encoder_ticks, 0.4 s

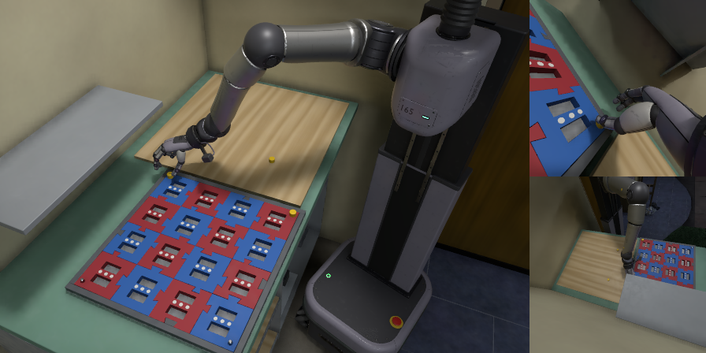R joints 106 23 -31 94 -1 38 35, 444 -510 873, 24 -18 -95, 58 -76 29, 34, tips 28 24 105, 21 73 106, 5 67 107, -8 33 59. Torso joints 838. Base. Camera 926 250 1655, -55 -47 -69, -65 76 0
3258,2310,1698,3119,2036,2476,2451,34,28,24,105,21,73,106,5,67,107,-8,33,59,838,0,0,2048

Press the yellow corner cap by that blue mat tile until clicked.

3259,2309,1698,3119,2036,2476,2451,22,47,88,61,22,120,83,4,124,90,-14,118,85,838,0,0,2048
